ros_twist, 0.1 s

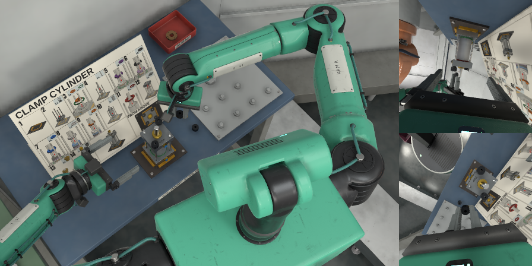R 482 -56 199, 0 0 -100, 59 81 0, 20. L 464 134 137, 26 -94 -21, 96 26 0, 110. Base. Camera -90 230 1436, 36 -22 -91, -46 -89 4

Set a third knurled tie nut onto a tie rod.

right_twist: {linear: {x: -0.029, y: 0.072, z: 0.007}, angular: {x: 0.03, y: -0.02, z: -0.68}}
right_gripper: {position: 0.012}
left_twist: {linear: {x: 0.000, y: 0.000, z: 0.000}, angular: {x: 0.00, y: 0.00, z: 0.00}}
left_gripper: {position: 0.110}
cmd_vel: {linear: {x: 0.000, y: 0.000}, angular: {z: 0.00}}
